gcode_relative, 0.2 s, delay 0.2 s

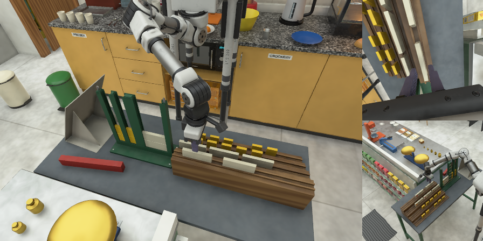R 763 165 198, 0 0 -100, 100 0 0, 26. Base. Camera 1222 302 803, -65 -27 -71, -32 95 -6

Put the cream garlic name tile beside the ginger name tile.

G91 G1 X0.0 Y0.2 Z-12.9
